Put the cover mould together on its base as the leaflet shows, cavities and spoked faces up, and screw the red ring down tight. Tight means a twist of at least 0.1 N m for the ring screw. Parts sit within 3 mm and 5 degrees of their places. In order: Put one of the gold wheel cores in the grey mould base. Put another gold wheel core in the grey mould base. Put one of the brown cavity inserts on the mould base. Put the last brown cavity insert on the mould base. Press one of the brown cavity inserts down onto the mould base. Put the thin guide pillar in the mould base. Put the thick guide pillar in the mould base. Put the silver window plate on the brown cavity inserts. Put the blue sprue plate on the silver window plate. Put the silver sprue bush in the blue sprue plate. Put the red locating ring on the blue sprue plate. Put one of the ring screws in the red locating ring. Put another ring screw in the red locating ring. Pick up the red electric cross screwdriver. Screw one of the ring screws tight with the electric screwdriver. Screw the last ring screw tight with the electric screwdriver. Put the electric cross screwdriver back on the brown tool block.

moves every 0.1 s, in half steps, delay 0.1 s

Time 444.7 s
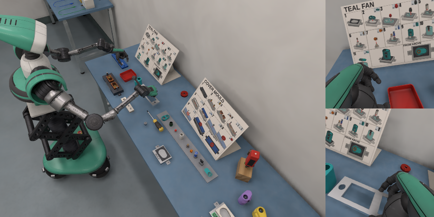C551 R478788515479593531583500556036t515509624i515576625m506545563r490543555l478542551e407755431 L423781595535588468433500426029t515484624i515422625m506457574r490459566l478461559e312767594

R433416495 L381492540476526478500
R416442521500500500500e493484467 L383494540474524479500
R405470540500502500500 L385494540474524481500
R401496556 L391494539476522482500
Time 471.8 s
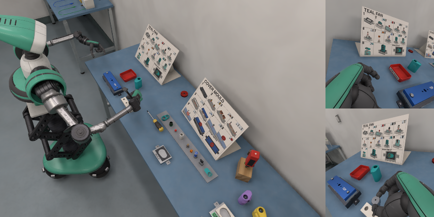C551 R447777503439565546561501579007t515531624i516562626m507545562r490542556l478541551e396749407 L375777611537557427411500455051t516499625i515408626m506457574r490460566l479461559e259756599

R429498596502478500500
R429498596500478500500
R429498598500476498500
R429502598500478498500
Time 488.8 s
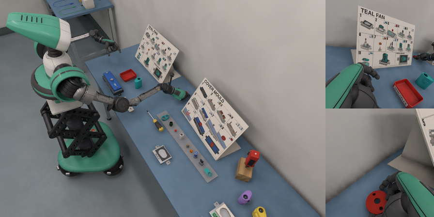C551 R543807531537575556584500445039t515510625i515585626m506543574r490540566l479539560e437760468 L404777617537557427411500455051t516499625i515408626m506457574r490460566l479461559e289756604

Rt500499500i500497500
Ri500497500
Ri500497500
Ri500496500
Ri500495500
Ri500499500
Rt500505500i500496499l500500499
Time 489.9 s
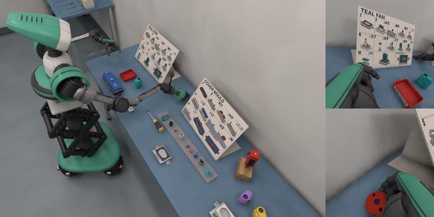C551 R543807531537575556583500445034t515511624i515577625m506543572r490540564l479539557e437760468 L404777617537557427411500455051t516499625i515408626m506457574r490460566l479461559e289756604

R488456499500496498500m500500497r500500497
R470438501500488498500m500500497l500500498
R452424503500480500500m500500497r500500497l500500498
R436414506500472500500
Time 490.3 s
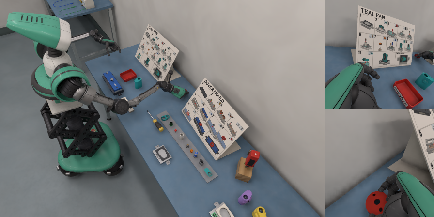C551 R540797532534574557586499449033t515512624i515576625m506543568r490540560l479540555e437762460 L404777617537557427411500455051t516499625i515408626m506457574r490460566l479461559e289756604

R426412507500468500500m500500497r500501497l500501498e501494428
R420414508500466500500e503486429
R417420510500464502500e504484435
R411434513500460502500m500501498r500501499l500501499e500486442
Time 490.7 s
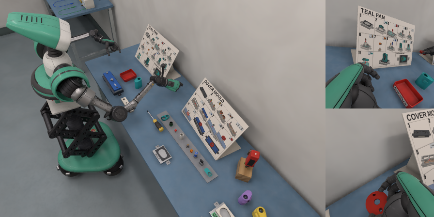C551 R525780535522574563595499468033t515512624i515576625m506543565r490541557l478541552e437760447 L404777617537557427411500455051t516499625i515408626m506457574r490460566l479461559e289756604

R405448514500458500500e497486446
R405460514500458500500e495486448
R403474514500458500500m500501499r499501499e493486454
R405488516500458502500
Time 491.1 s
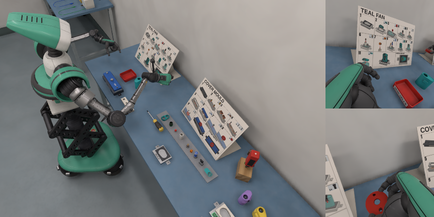C551 R508771538506574567600499492034t515512624i515576625m506544563r490542557l478542552e436758439 L404777617537557427411500455051t516499625i515408626m506457574r490460566l479461559e289756604

R405494516500458500500
R405500516500458500500
R403500516500458500500
R403500518500458502500
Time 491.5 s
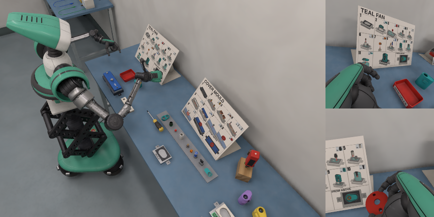C551 R488769541488575565598499520034t515512624i515576625m506545562r490542556l478542551e434756431 L404777617537557427411500455051t516499625i515408626m506457574r490460566l479461559e289756604

R403500518500458502500
R405500518500458502500
R405500518500458500500
R405498518500458500500
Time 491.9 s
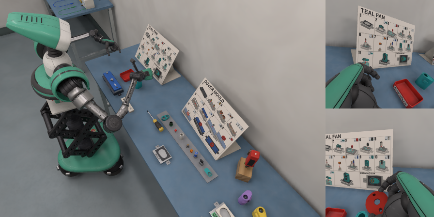C551 R466769546467575558587500550034t515512624i515576625m506545562r490542556l478542551e433755428 L404777617537557427411500455051t516499625i515408626m506457574r490460566l479461559e289756604

R403500518500458500500
R403502518502458500500
R403508518500458500500
R405514520500458500500
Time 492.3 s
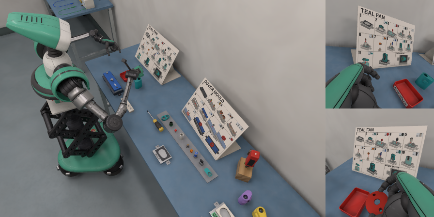C551 R448770549454575548572499570034t515512624i515576625m506545562r490542556l478542551e433756429 L404777617537557427411500455051t516499625i515408626m506457574r490460566l479461559e289756604

R405520520500460500500
R405528520500460502500
R407536519500460500500
R413540519500464500500
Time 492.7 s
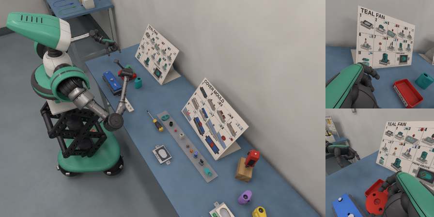C551 R429774553442574533549500587034t515512624i515576625m506545562r490542556l478542551e433760435 L404777617537557427411500455051t516499625i515408626m506457574r490460566l479461559e289756604

R423542516500468500500
R435540513500474500500
R451536509500480500500
R471534507500488500500
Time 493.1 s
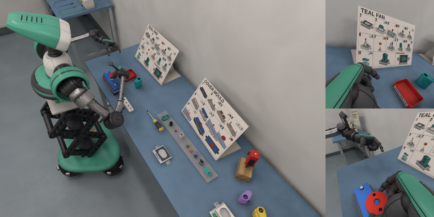C551 R413783556436574519528500596034t515512624i515576625m506545562r490542556l478542551e431765442 L404777617537557427411500455051t516499625i515408626m506457574r490460566l479461559e289756604

R486528503500494500500
hold
hold
hold
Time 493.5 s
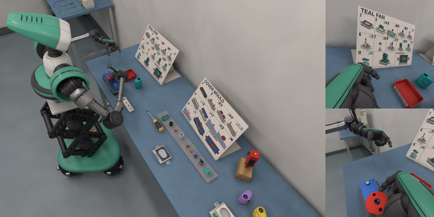C551 R408788557435574515522500598034t515512624i515576625m506545562r490542556l478542551e430767444 L404777617537557427411500455051t516499625i515408626m506457574r490460566l479461559e289756604

R502500500500498500500
R500502502500496498500
R500504502500494498500
R500506502
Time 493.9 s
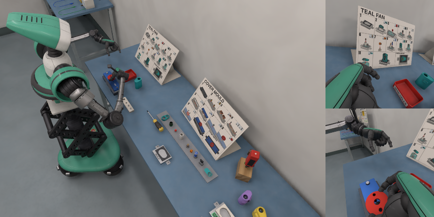C551 R408788557435575514521500598034t515512624i515576625m506545562r490542556l478542551e430767444 L404777617537557427411500455051t516499625i515408626m506457574r490460566l479461559e289756604

R500508502500496498500
R500508502
R500506500500498498500
hold
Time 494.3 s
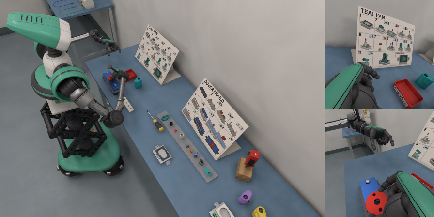C551 R409790557436576512518500598034t515512624i515576625m506545562r490542556l478542551e430767445 L404777617537557427411500455051t516499625i515408626m506457574r490460566l479461559e289756604

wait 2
R500500500
R500502500498500500500
R500504500
hold
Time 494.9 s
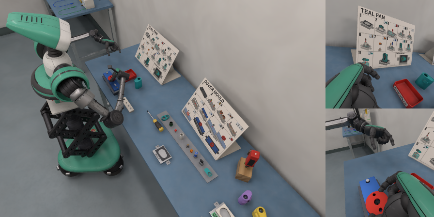C551 R409791557436576511517500598034t515512624i515576625m506545562r490542556l478542551e430767445 L404777617537557427411500455051t516499625i515408626m506457574r490460566l479461559e289756604

R500502500
R498502500
R500504500
R500504500
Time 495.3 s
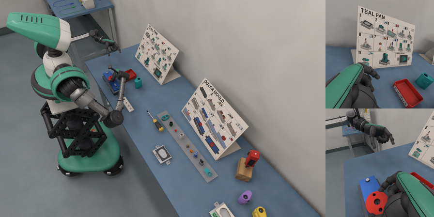C551 R408791557436576511517501598034t515512624i515576625m506545562r490542556l478542551e430767446 L404777617537557427411500455051t516499625i515408626m506457574r490460566l479461559e289756604

hold
R500502500
R500502500
R500504500
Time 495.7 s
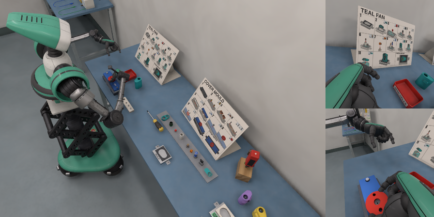C551 R409792557436576511517501598034t515512624i515576625m506545562r490542556l478542551e430767446 L404777617537557427411500455051t516499625i515408626m506457574r490460566l479461559e289756604

hold
R500502500
R500502500
R500504500
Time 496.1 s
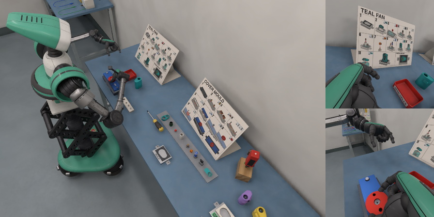C551 R409793557436576511517501598034t515512624i515576625m506545562r490542556l478542551e429768446 L404777617537557427411500455051t516499625i515408626m506457574r490460566l479461559e289756604

R500504500
hold
hold
hold
Re480518504
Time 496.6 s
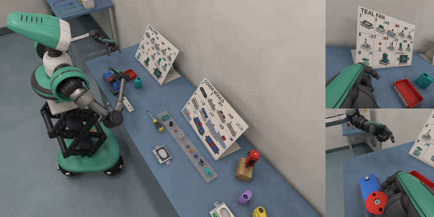C551 R409794557436576511517501598034t515512624i515576625m506545562r490542556l478542551e429768446 L404777617537557427411500455051t516499625i515408626m506457574r490460566l479461559e289756604

R500498500e457540510
R500498500e437552516
R502498500e432552523
Re428546527
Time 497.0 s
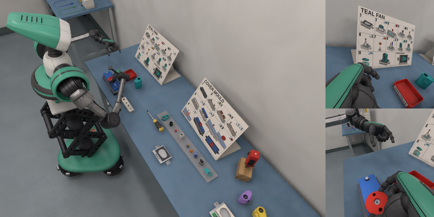C551 R408794557435576511517501599034t515512624i515576625m506545562r490542556l478542551e422774448 L404777617537557427411500455051t516499625i515408626m506457574r490460566l479461559e289756604

R504500500e429542531
R504500500500502500500e446528525
Re475514513
hold
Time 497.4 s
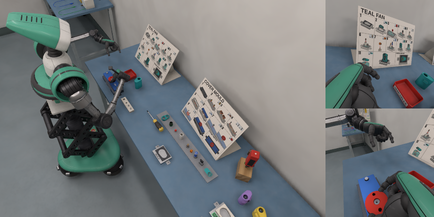C551 R408794557435575511517501598034t515512624i515576625m506545562r490542556l478542551e409782453 L404777617537557427411500455051t516499625i515408626m506457574r490460566l479461559e289756604

hold
hold
hold
R502498502t499512499i501488498
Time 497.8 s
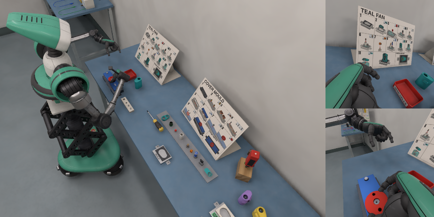C551 R408794557435575511518501598034t516512624i515576625m506545562r490542556l478542551e408783454 L404777617537557427411500455051t516499625i515408626m506457574r490460566l479461559e289756604

R504496502502498498500t500501500i500499500
Rt500499500i500501500
R504494500t500499500i500502500
R508482499t500499500i500502500
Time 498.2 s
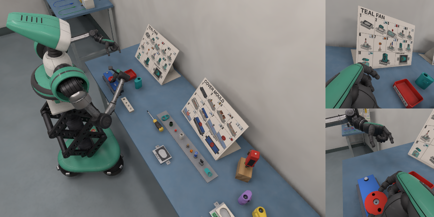C551 R409794557436576511517500599037t516510625i515578625m506545562r490542556l478542551e408783454 L404777617537557427411500455051t516499625i515408626m506457574r490460566l479461559e289756604

R516466496t500498500i500502500
R527446491498500498500t499493500i500509500m500499504r500498502l500499502
R540430482497500494500t499492500i500512500m500499506r500499504l501498503
R557430462497502486500t499495500m500500506l501497504
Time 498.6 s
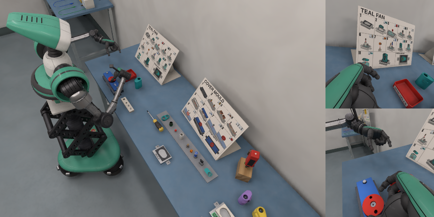C551 R412787557436576511517500599041t516507625i515582625m506545563r490542557l478541552e412781455 L404777617537557427411500455051t516499625i515408626m506457574r490460566l479461559e289756604

R569442443498502478500m500500506r500499506l501499505
R577460430495502472500m500500505
R581474428495500468500m500499505r500499505l500501503
R583486425495502468500r500500502l500500502
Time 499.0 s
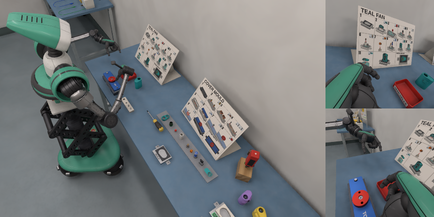C551 R428775545450586509519500598051t515502625i515591625m506544572r490540564l479539558e422774448 L404777617537557427411500455051t516499625i515408626m506457574r490460566l479461559e289756604

R583494423495502468500r500500502e515474444
R580500420493502469500
R578502420493502469500
R577512422493502469500
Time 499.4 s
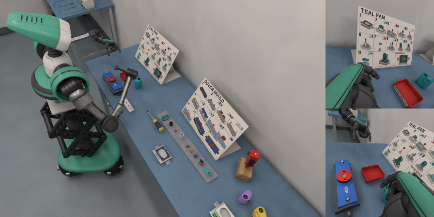C551 R445774528470595506520500598050t515502625i515591625m506543574r490540566l478539559e424769435 L404777617537557427411500455051t516499625i515408626m506457574r490460566l479461559e289756604

R575526426495502468500
R570542439495502472500
R561550450496502478500
R551552463496500482500
